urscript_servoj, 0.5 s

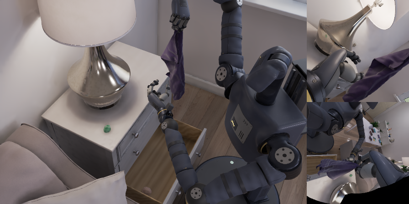R joints 29 130 5 89 -16 104 98, 277 -391 1197, 31 -9 -95, -3 99 -10, 0, tips 19 51 120, 28 57 126, 5 40 119, -10 42 56, -22 42 51. L joints 68 1 -84 95 27 -3 130, 355 -315 954, -60 -80 5, -80 59 -7, 35, tips 15 -23 124, 23 -72 125, 6 -73 125, -10 -40 66, -22 -40 59. Torso joints 517. Camera 692 661 2007, -19 -63 -75, -96 28 1
servoj([0.5062, 2.2703, 0.0952, 1.5547, -0.2829, 1.8143, 1.7123]) # right
rq_move(255) # right
set_thumb([0.019, 0.051, 0.120]) # right
set_index([0.028, 0.057, 0.126]) # right
set_middle([0.005, 0.040, 0.119]) # right
set_ring([-0.010, 0.042, 0.056]) # right
set_little([-0.022, 0.042, 0.051]) # right
servoj([1.1871, 0.0181, -1.4746, 1.6548, 0.4677, -0.0458, 2.2683]) # left
rq_move(163) # left
set_thumb([0.015, -0.023, 0.124]) # left
set_index([0.023, -0.072, 0.125]) # left
set_middle([0.006, -0.073, 0.125]) # left
set_ring([-0.010, -0.040, 0.066]) # left
set_little([-0.022, -0.040, 0.059]) # left
set_torso([0.517])

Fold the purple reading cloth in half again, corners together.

servoj([0.5088, 2.2690, 0.0937, 1.5582, -0.2847, 1.8129, 1.7124]) # right
set_thumb([0.020, 0.071, 0.109]) # right
set_index([0.020, 0.036, 0.117]) # right
set_middle([0.004, 0.036, 0.116]) # right
set_little([-0.021, 0.042, 0.051]) # right
servoj([0.9923, 0.0224, -1.2735, 1.9645, 0.2331, -0.4899, 2.3203]) # left
rq_move(161) # left
set_thumb([0.015, -0.022, 0.124]) # left
set_ring([-0.009, -0.040, 0.066]) # left
set_little([-0.021, -0.039, 0.059]) # left
set_torso([0.518])
